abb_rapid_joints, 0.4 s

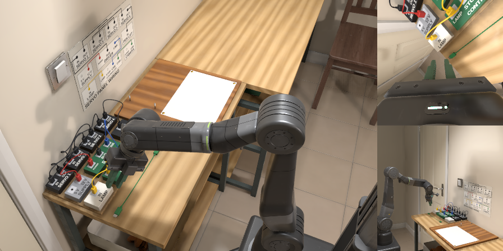R joints -11 18 84 23 57 45, 554 111 119, 31 40 -86, -60 -63 -50, 21. Torso joints 251. Base. Camera 99 615 1045, 27 -63 -72, -91 -40 1
MoveAbsJ [-11.2,17.6,83.7,23.1,57.2,45.0], vmax, fine, tool0;
g_MoveTo 20.9;
Set_torso [251.0];
Set_base [0.0,0.0,0.0];

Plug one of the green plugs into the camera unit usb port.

MoveAbsJ [-6.5,20.1,81.8,32.4,63.5,50.6], vmax, fine, tool0;
